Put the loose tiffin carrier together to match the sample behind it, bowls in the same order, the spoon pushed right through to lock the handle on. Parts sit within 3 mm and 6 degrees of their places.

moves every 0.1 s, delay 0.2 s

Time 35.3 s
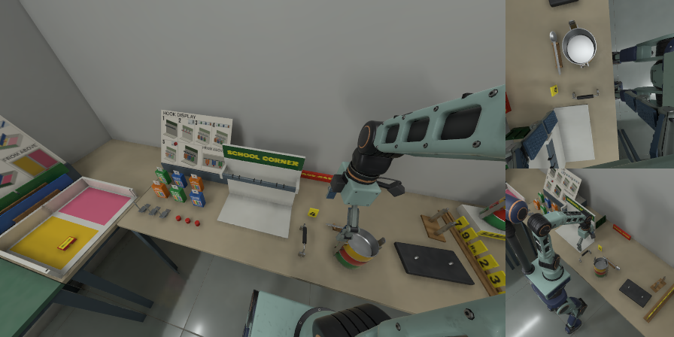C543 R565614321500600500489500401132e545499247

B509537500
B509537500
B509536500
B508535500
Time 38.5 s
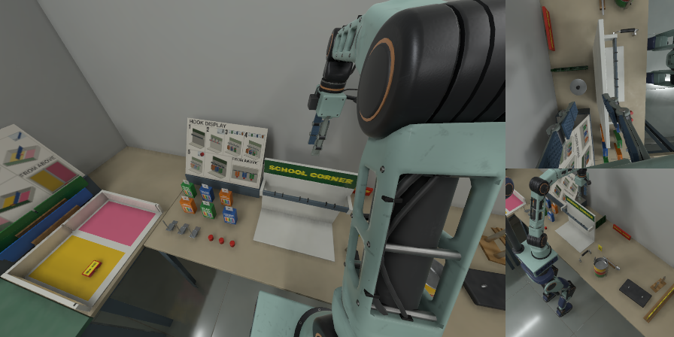C543 R554585378500600499492499400056e536511292

R495548522
R495552516501499500500
R498554510
R500554506
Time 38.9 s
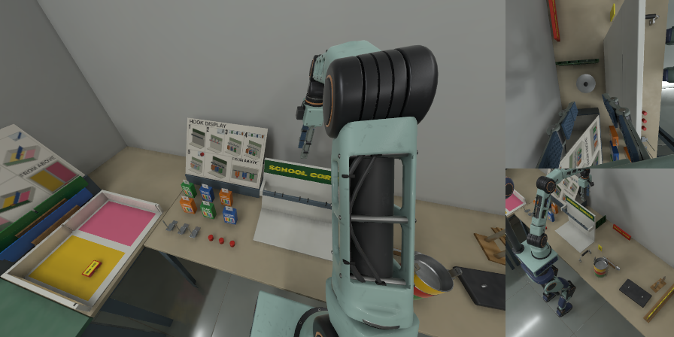C543 R551605389500600499493499400056e535519305

R500555504e494514515
R500555504501499500500
R500555503
R501554503
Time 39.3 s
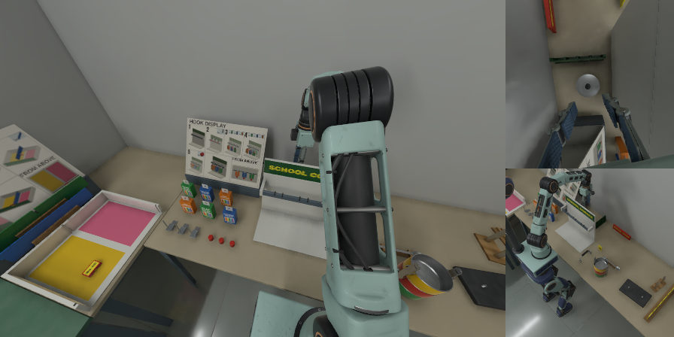C543 R551625391500600499494499400056e533524310

R500553502501499500500
R500551501
R499543501
R498533500
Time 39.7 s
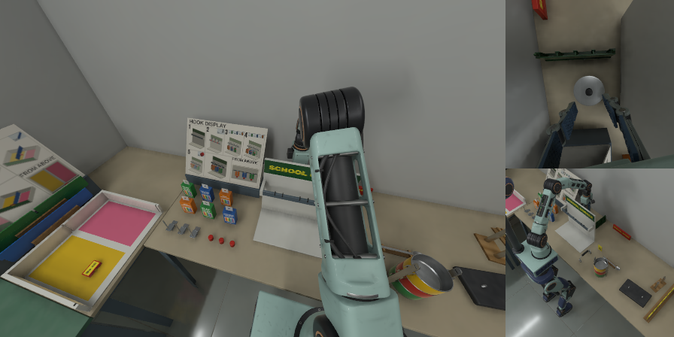C543 R551652392500600499495499400056e533535320

R499522500
R499513500
R500506500
hold
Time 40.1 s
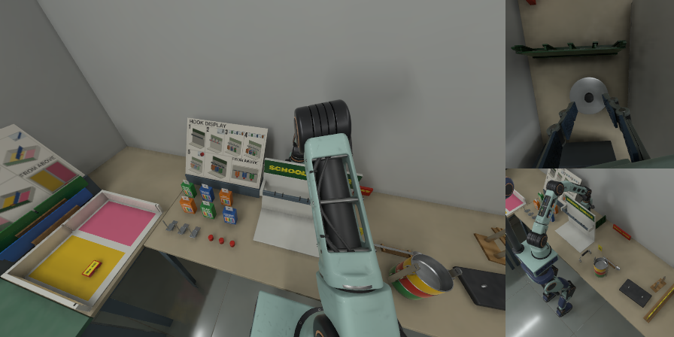C543 R550662393500600500495500400056e533540324

hold
hold
R498506501
R497514502500499500487
R497523502
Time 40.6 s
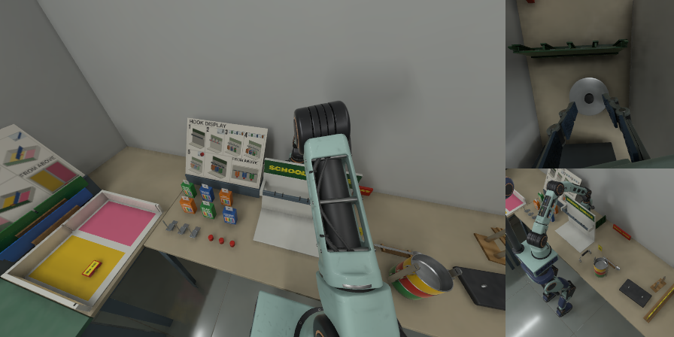C543 R550663392500600500495500400056e533540324

R499526501
R499521500
R500513500
R500505500
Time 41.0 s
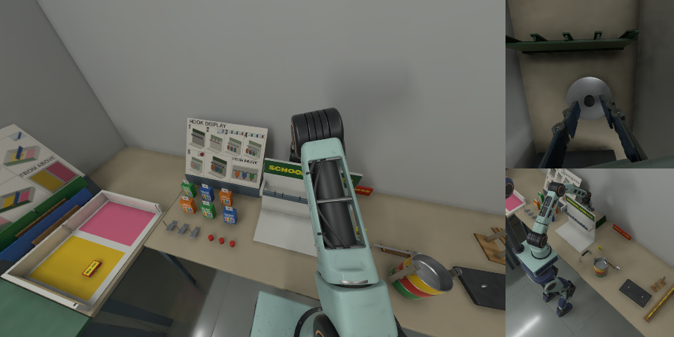C543 R549671393500600499496499400043e533546327

hold
hold
R500500500500500500467
hold
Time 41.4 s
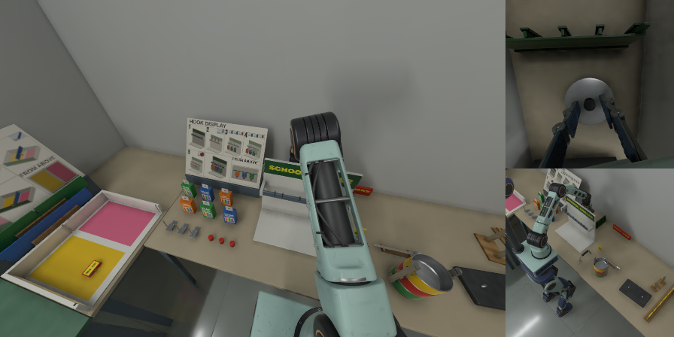C543 R549675393500600500496500400043e533548328

hold
hold
hold
hold
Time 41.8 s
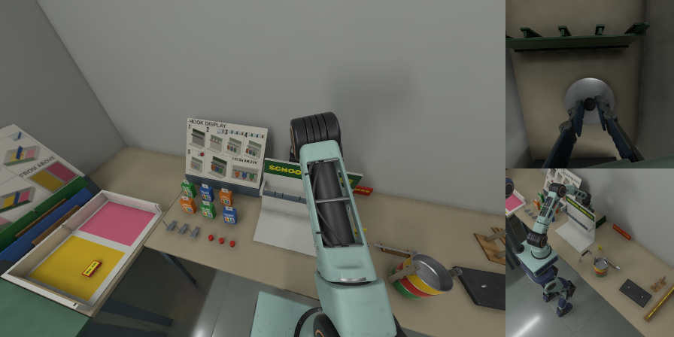C543 R549675393500600500496500400023e533548328

hold
hold
R500496500
R499490500
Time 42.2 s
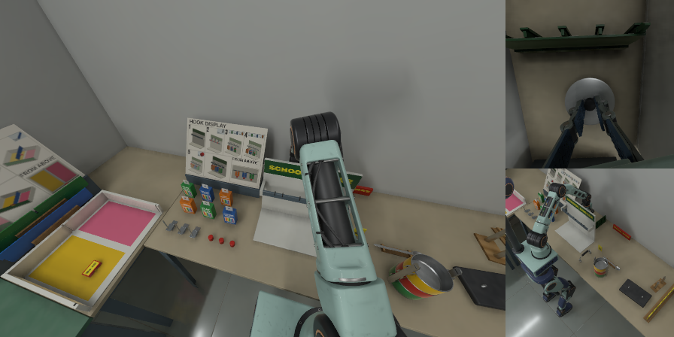C543 R549675393500600500496500400022e533548328

R501478499
R504464498
R512455498
R522454496
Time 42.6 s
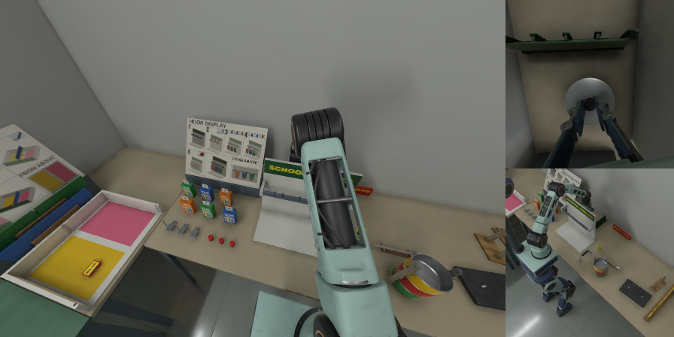C543 R550668393500600500496500400022e533545326

R532460494
R539466493
R545473491
R548479490
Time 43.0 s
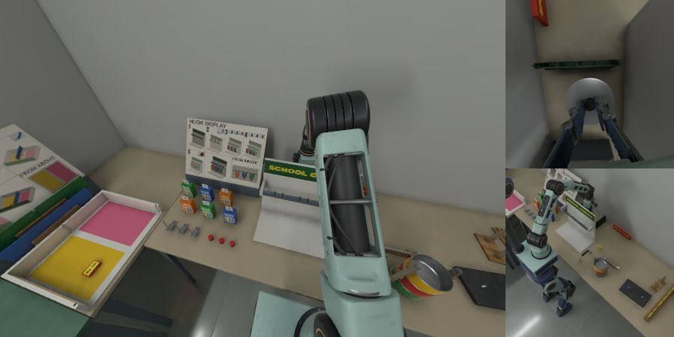C543 R560650391500600500496500400022e537534320

R550483489
R550485488
R549486485
R547485482
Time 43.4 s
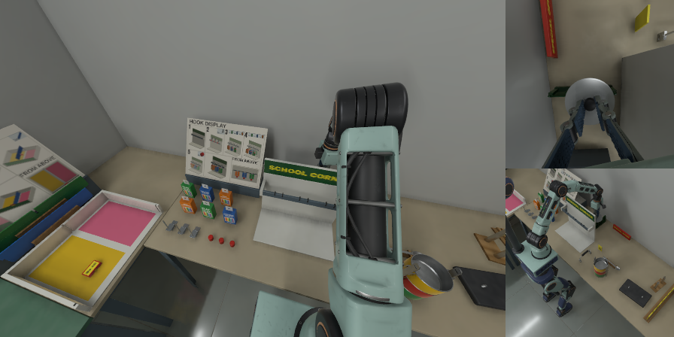C543 R584640386500600500496500400022e549530315

R545485478
R544487473500500499500
R540488469
R537487464
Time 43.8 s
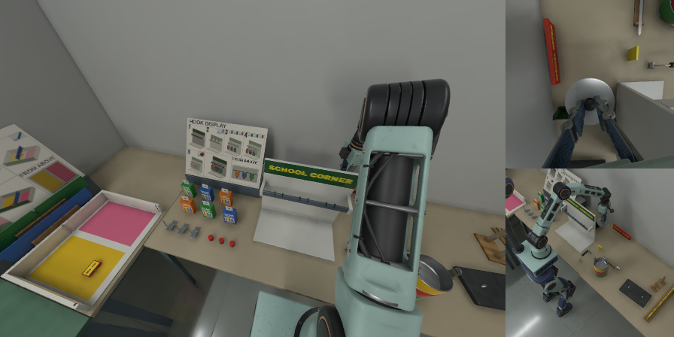C543 R602634378500600500496500400022e556527312

R533488459
R529490456
R526492454
R524493454
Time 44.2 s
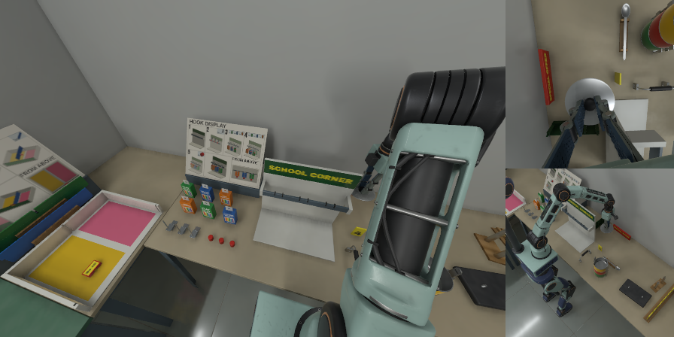C543 R617629361500600500496500400022e562522304

R522494454
R521495452
R519498450
R517501449
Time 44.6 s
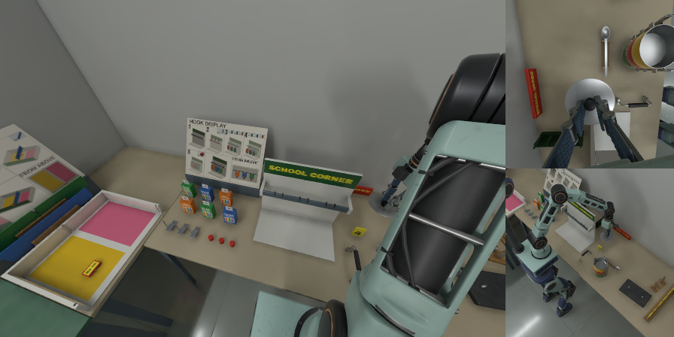C543 R629626338501600500496500400022e566514292

R516503450
R515503450
R515504450
R515504452
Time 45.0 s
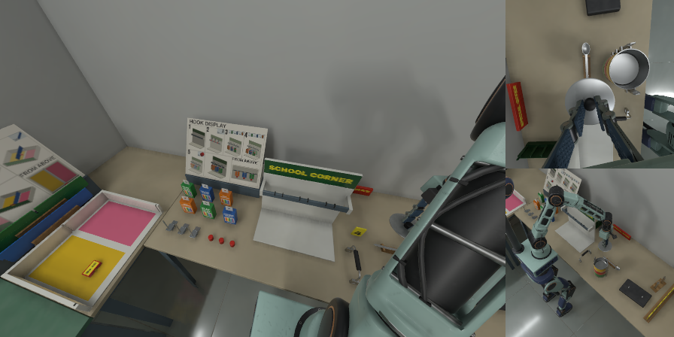C543 R636627316500600500496500400022e568511283

R513504458
R510503465
R507501474
R505501483
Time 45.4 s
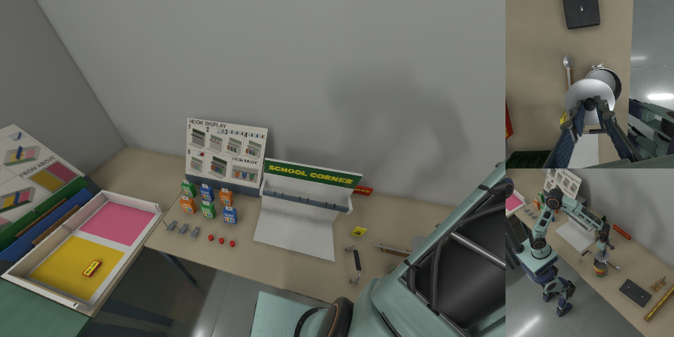C543 R641629299500600500496500400022e570510278

R503501491
hold
R500500499
hold
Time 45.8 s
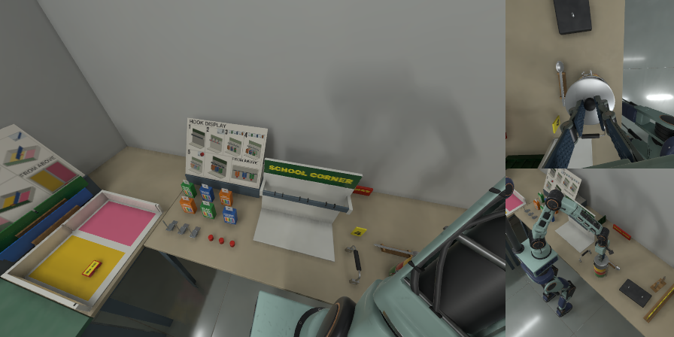C543 R643630293500600500496500400022e572509276

hold
R500504499
R500510499500501501500
R500517499
R500521499
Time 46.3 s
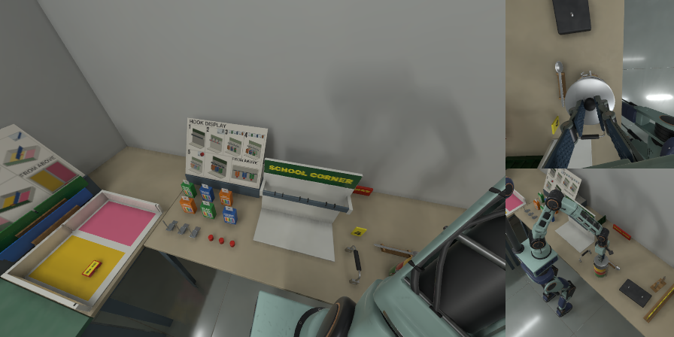C543 R643632292500600500496500400022e573510277

R500520499
R500514500
R500509500
R500506500
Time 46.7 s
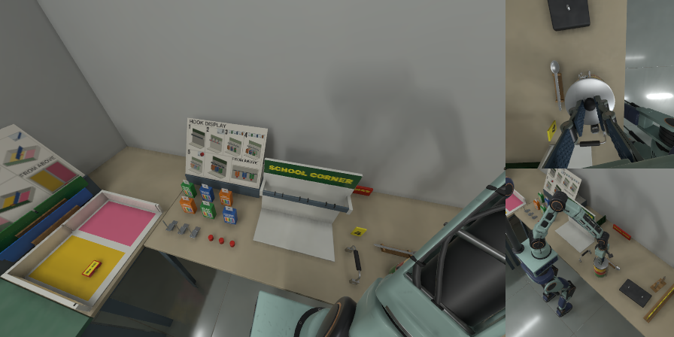C543 R643639292499600500495500400022e576512279

R500503500
hold
hold
R500501500500499500527
hold
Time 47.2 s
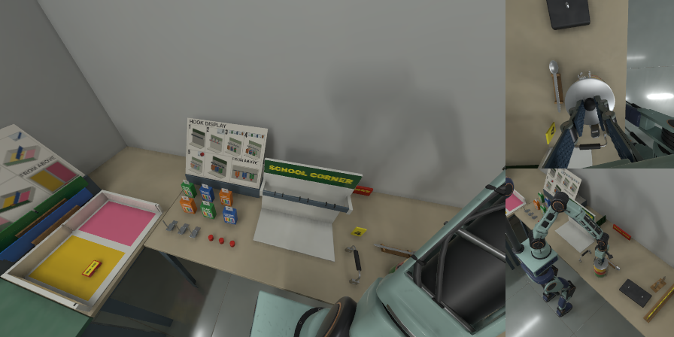C543 R643641292500600500495500400022e578513280

hold
hold
hold
hold
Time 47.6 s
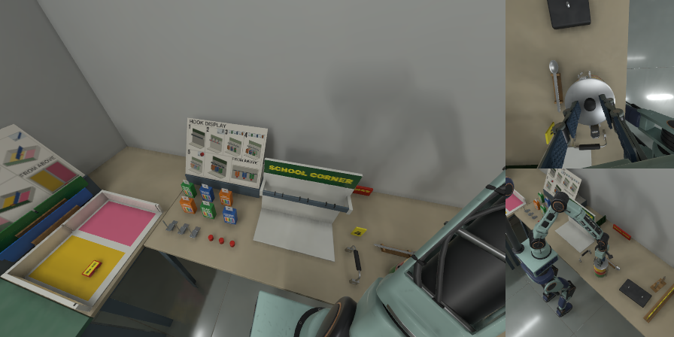C543 R643641292500600500496500400049e578513280

R500497500
R500491500
R500480499
R499469499
R499465499
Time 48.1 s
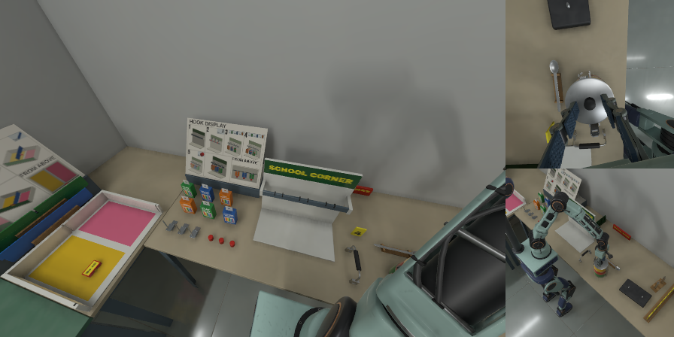C543 R643639292500600500496500400050e575512278

R500467499
R501475501
R500484501
R500492500
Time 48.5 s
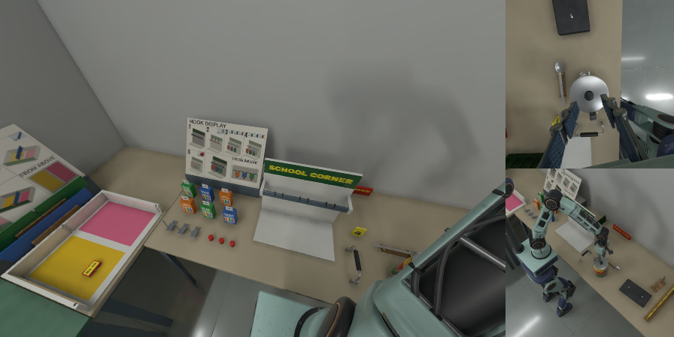C543 R642626292500600500496500400050e570508274

R500497500
hold
hold
hold
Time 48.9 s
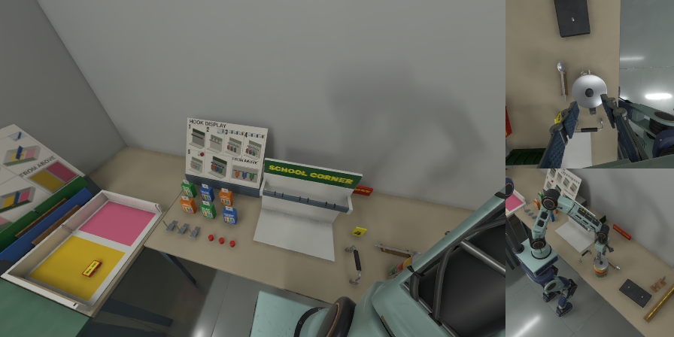C543 R642621292500600500496500400050e569507273

hold
B498498500
B495493500
B492488500
B488483500
B485478500
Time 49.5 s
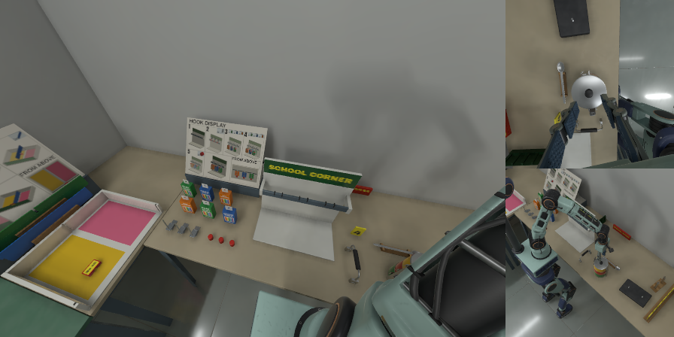C543 R643621292500600500496500400050e569507273

B482474500
B480471500
B478468500
B477466500
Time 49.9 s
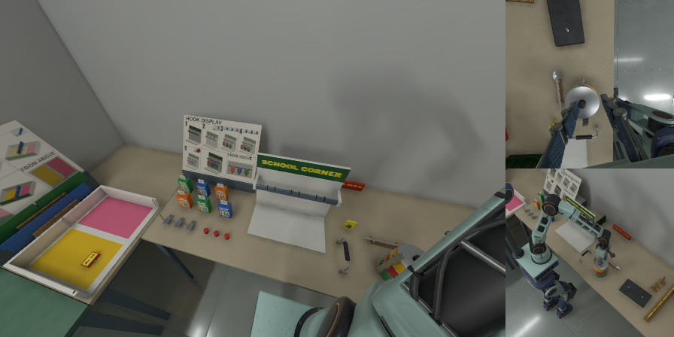C543 R642621292500600500496500400050e570507271

B476464500
B475463500
B474462500
B475463500
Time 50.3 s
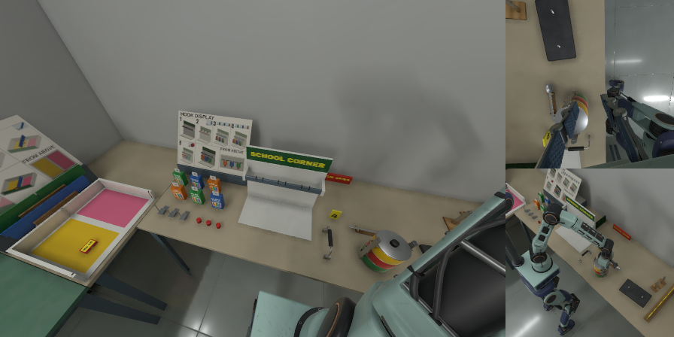C543 R642621292500600500496500400050e570507271

B476465500
B478468500
B479470500
B481473500
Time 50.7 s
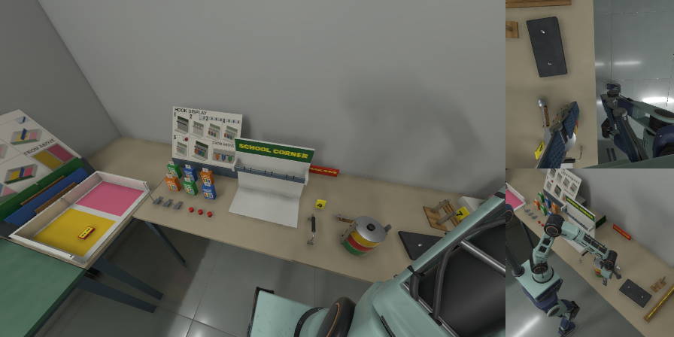C543 R642621292500600500496500400050e569507273

B484477500
B487481500
B491485500
B494491500
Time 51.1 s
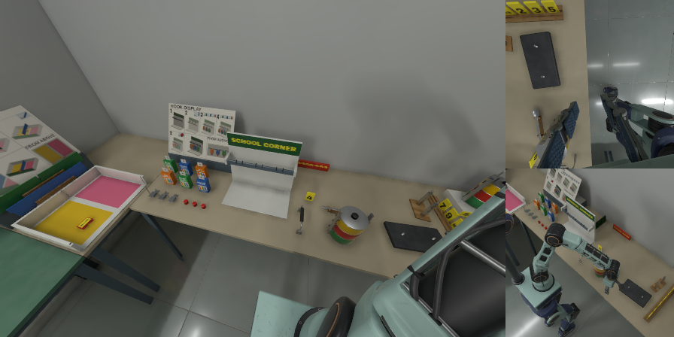C543 R642621292500600500496500400050e569507273

B497496500
hold
hold
hold
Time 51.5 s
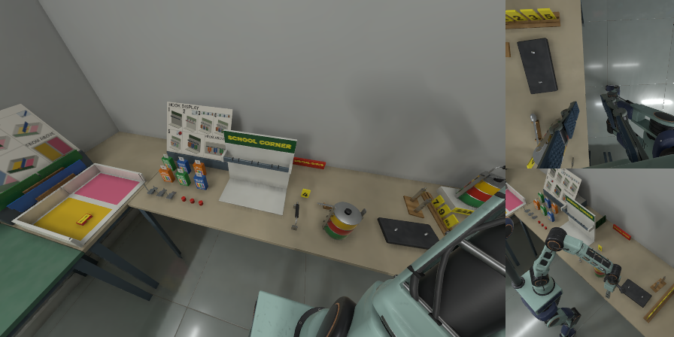C543 R642621292500600500496500400050e569507273

hold
R495502505500498500500
R488505511500494500500
R477508520500490500500
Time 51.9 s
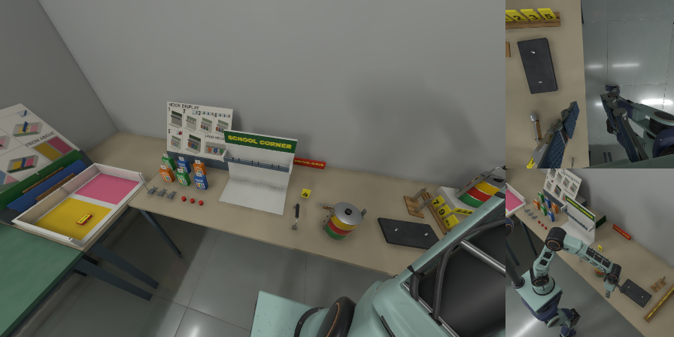C543 R642621292500600500496500400050e568507273

R468511528500486500500
R463513534500483500500
R460513537500482500500
R457511535500482500500
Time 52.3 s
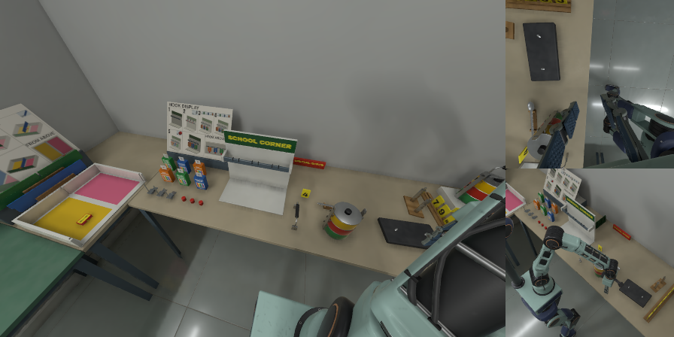C543 R633625300500600500510500401050e565506273

R455508533500482500505
R454506532500482500500
R453505531500483501500
R453505529501483501497
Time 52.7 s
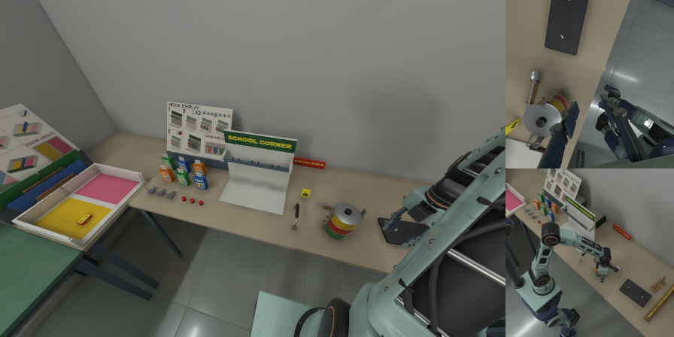C543 R612630317501600499540499408054e557505275

R451505529501482501500
R451505530500482501500
R452505530500482501500
R454507530501482500500
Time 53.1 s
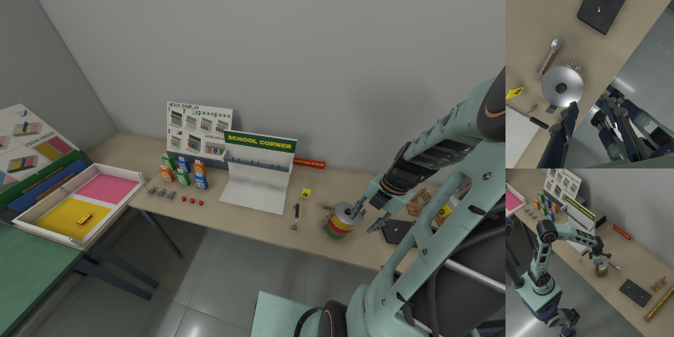C543 R594632328501600500560499420052e553504276

R455509530501482500500
R457511530500483501500
R459513532500483501500
R461518531501482501500
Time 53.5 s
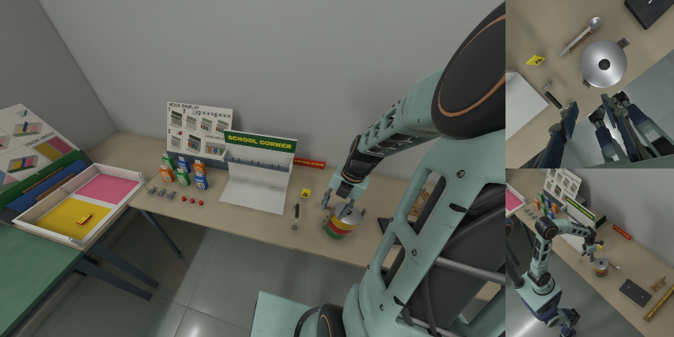C543 R571635343501600499581499442052e548507284

R465522529501482501500
R474525521501485500500
R483526514501488500500
R491520507501491501500
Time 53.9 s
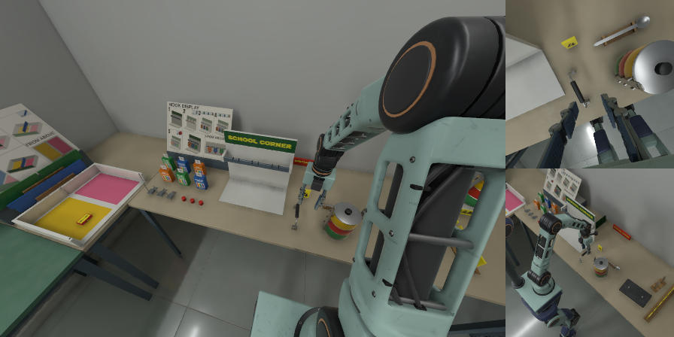C543 R555644356500600499594499465052e546513295

R498513503501495501500
hold
R500502500
R500500500500500500500
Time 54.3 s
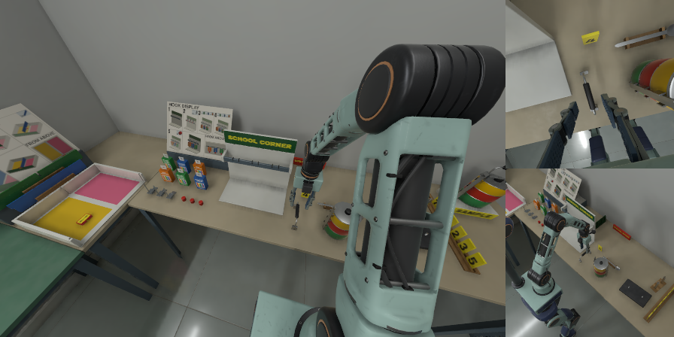C543 R552651359500600500597500475052e546516300

hold
R500501500
R500507500
R499514500500500500486
R499521500
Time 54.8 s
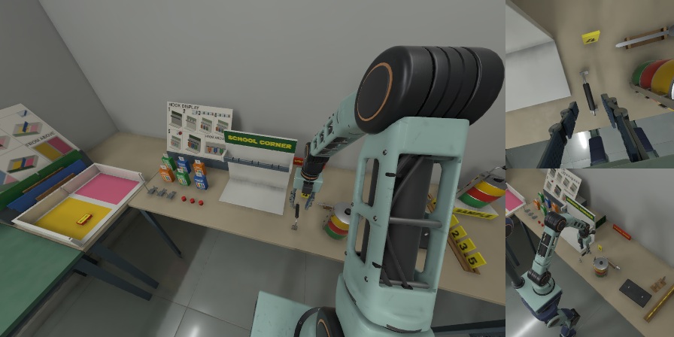C543 R552652359500600500597500476052e546516300

R499525501
R500520501
R500513500500500500469
R501505500
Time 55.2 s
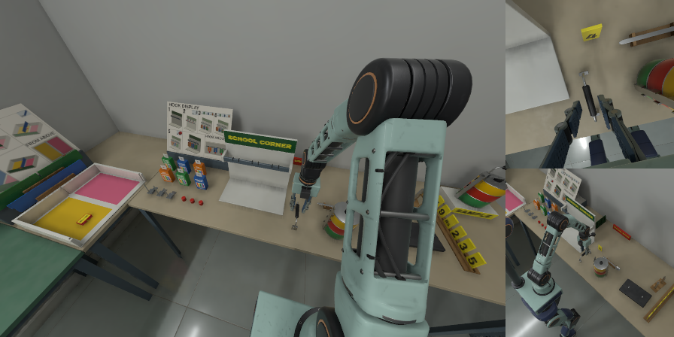C543 R551661359500600500597500476038e547521307

hold
R500500500
hold
hold
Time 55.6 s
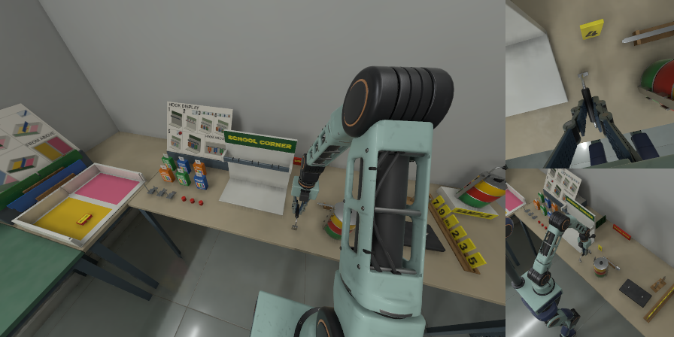C543 R552663359500600500597500476015e547522308

R500499500
R500493500
R501484501501498500500
R501471500500490500500
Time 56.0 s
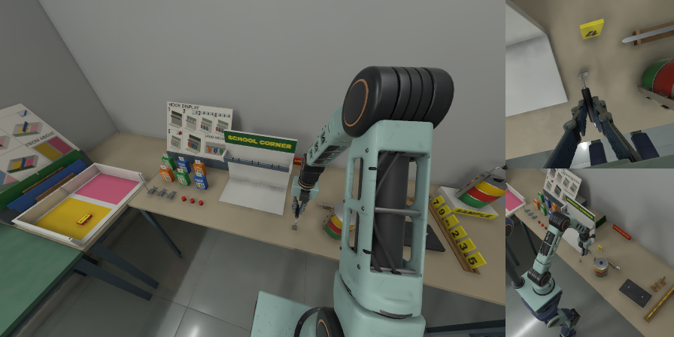C543 R552663359500600500597500476014e547521307

R502459499500481500500
R504452499500475500500
R505449499499471500500
R507448499499469500500
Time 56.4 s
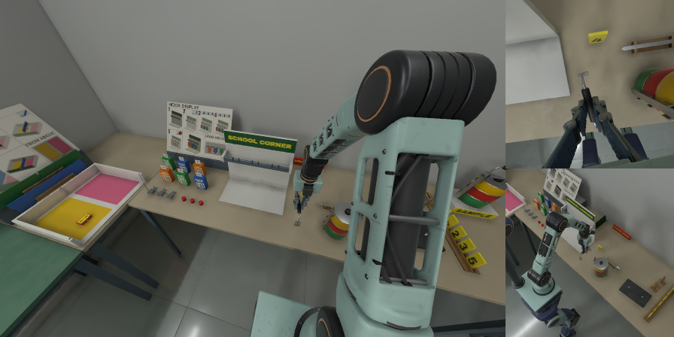C543 R552649359500600501600500495014e548513296

R509449497499470500500
R516452493500469500500
R523460489499470500500
R531472488499470500500
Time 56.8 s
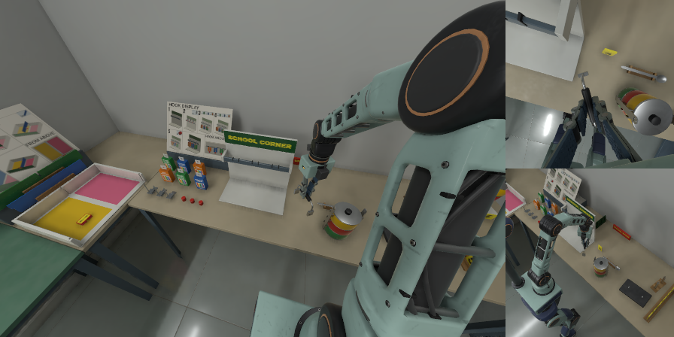C543 R555626357500600501592500540014e550506283

R537484487499469500500
R543494487500469500500
R546500488500470500500
R545503488500471499500
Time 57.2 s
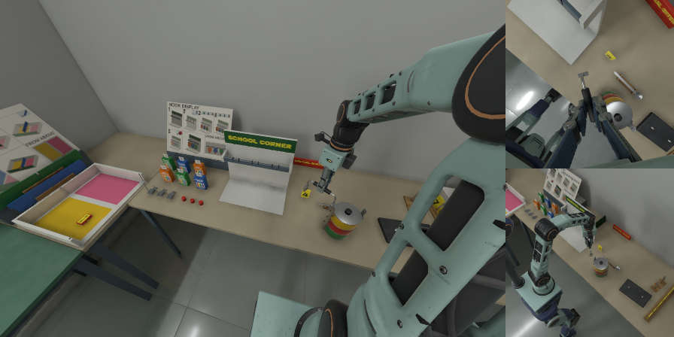C543 R570616352500600500565500576014e553504276

R543505488500472499500
R536504490500476499500
R528503493500481499500
R519502495500487499500
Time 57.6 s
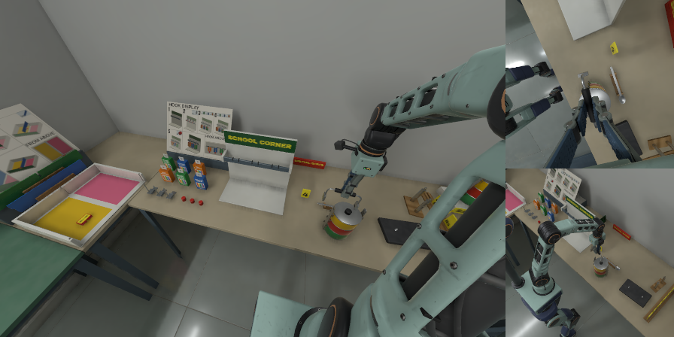C543 R589617346499600500528500596014e560505275

R512502497500493500500
R506501498500497500500
hold
hold
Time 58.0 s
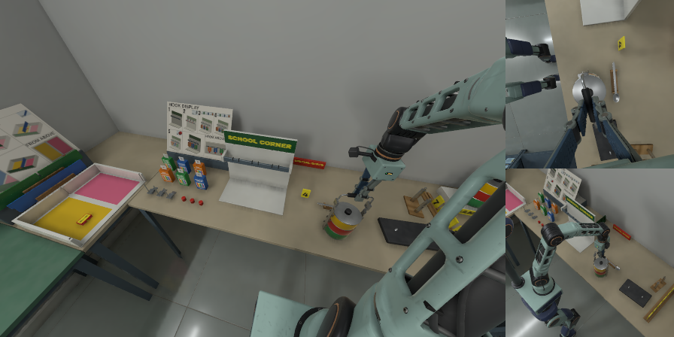C543 R596618344500600500512500599014e562506276

hold
hold
R500501500
R499502500499500500500
R499503500
